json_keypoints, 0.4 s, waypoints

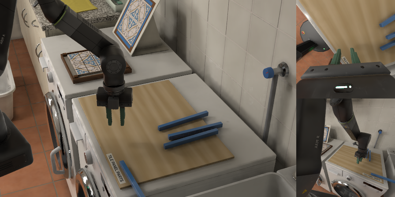R 424 -251 91, 0 1 -100, 78 -63 0, 30. Base. Camera -176 -1273 928, 49 69 -54, 81 -59 -1
{"arm": {"points": [424.5, -252.1, 210.9, 405.1, -235.8, 91.0, 443.8, -267.2, 90.8]}, "base": [0.0, 0.0, 0.000]}

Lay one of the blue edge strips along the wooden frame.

{"arm": {"points": [374.0, -393.6, 208.8, 350.6, -384.0, 88.9, 397.1, -402.3, 88.8]}}
